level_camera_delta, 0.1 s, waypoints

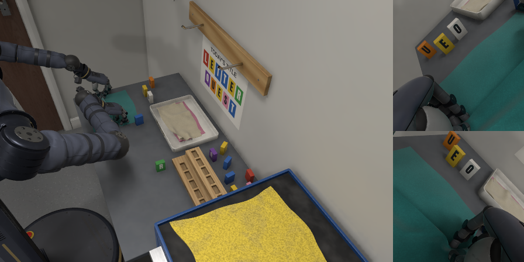R -331 996 1011, 1 100 1, 79 -1 62, 11, tips 16 39 122, 21 54 124, 4 77 125, -12 64 122, -28 90 109. L -419 996 1193, 1 100 0, -96 1 -29, 0, tips 16 -34 124, 22 -48 125, 4 -49 125, -12 -46 122, -27 -87 110. Base. Camera 1011, 3 72 70, 100 -4 0

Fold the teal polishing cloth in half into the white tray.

R500500500499499501489t500503499i500497499m500501500r500500500l500500500 L500500500499501501500t500491497i498508497m500502499r500499500l500497499 B500500500
